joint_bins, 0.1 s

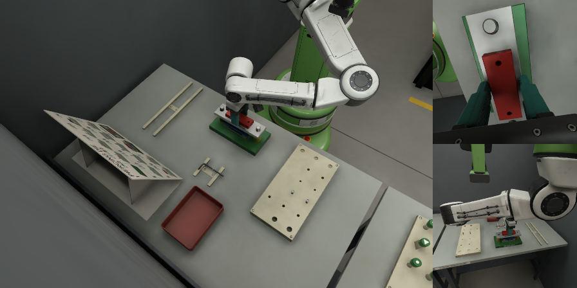R joints -69 71 110 129 -63 -87 25, 602 1 106, 0 0 -100, 100 0 0, 45. Torso joints 532. Base. Camera 1148 389 993, -39 -37 -85, -61 79 -6

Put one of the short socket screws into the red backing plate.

127 131 124 130 124 127 129 122 128 128 128 128
